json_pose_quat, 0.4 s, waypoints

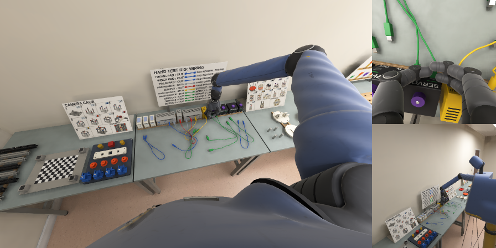R 796 -401 48, -4 -4 -100, -10 99 -4, 0, tips 0 -14 160, 15 0 155, -15 14 162. Base. Head -12 52. Camera 131 -23 883, 60 -12 -79, -21 -98 0
{"arm": {"position": [0.796, -0.401, 0.048], "rotation": [0.023, 0.052, -0.998, 0.020], "gripper": 0.000, "thumb": [0.000, -0.014, 0.160], "index": [0.015, 0.000, 0.155], "middle": [-0.015, 0.014, 0.162]}, "base": [0.000, 0.000, 0.000], "head": [-0.208, 0.907]}

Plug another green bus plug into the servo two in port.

{"arm": {"position": [0.798, -0.400, 0.048], "rotation": [0.022, 0.052, -0.998, 0.021], "thumb": [0.000, -0.013, 0.159], "middle": [-0.015, 0.013, 0.161]}}
